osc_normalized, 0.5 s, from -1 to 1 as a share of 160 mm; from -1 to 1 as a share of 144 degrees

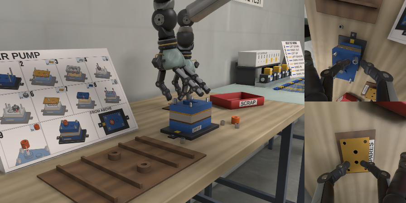R 644 -238 69, 0 1 -100, -100 1 0, 24, tips 0 -22 145, 23 103 129, 0 20 147, -23 102 129. L 478 52 120, -10 -9 -99, 99 11 -11, 22, tips 0 21 145, 23 -102 129, 0 -19 146, -23 -103 129. Base. Camera -32 738 287, 65 -73 -21, -75 -66 -1

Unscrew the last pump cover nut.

[0.000, -0.002, 0.000, 0.000, 0.000, 0.000, 0.61, 0.000, 0.000, 0.000, 0.000, 0.000, 0.000, 0.000, 0.000, 0.000, 0.000, 0.000, 0.000, -0.002, -0.005, -0.021, -0.041, -0.039, -0.419, 0.64, 0.000, 0.000, 0.000, 0.000, 0.000, 0.000, 0.000, 0.000, 0.000, 0.000, 0.000, 0.000, 0.000, 0.000, 0.000]
